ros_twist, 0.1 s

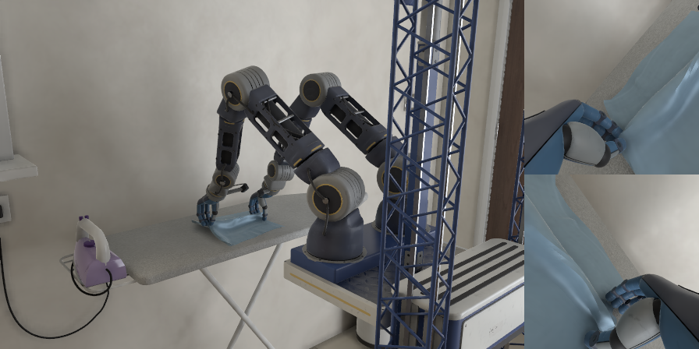R 745 -44 895, 1 -3 -100, 100 4 1, 46, tips 13 12 105, 18 70 106, 4 70 106, -10 70 102. L 725 175 925, 0 0 -100, -100 -8 0, 0, tips 13 -36 102, 17 -48 104, 3 -46 105, -10 -44 102. Camera -619 1012 1498, 76 -60 -25, -62 -79 0

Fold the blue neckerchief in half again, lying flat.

right_twist: {linear: {x: 0.000, y: 0.000, z: 0.000}, angular: {x: 0.00, y: 0.00, z: 0.00}}
right_gripper: {position: 0.046}
right_thumb: {thumb_x: 0.000, thumb_y: 0.000, thumb_z: 0.000}
right_index: {index_x: 0.000, index_y: 0.000, index_z: 0.000}
right_middle: {middle_x: 0.000, middle_y: 0.000, middle_z: 0.000}
right_ring: {ring_x: 0.000, ring_y: 0.000, ring_z: 0.000}
left_twist: {linear: {x: 0.000, y: 0.000, z: 0.000}, angular: {x: 0.00, y: 0.00, z: 0.00}}
left_gripper: {position: 0.000}
left_thumb: {thumb_x: 0.000, thumb_y: 0.000, thumb_z: 0.000}
left_index: {index_x: 0.000, index_y: 0.000, index_z: 0.000}
left_middle: {middle_x: 0.000, middle_y: 0.000, middle_z: 0.000}
left_ring: {ring_x: 0.000, ring_y: 0.000, ring_z: 0.000}
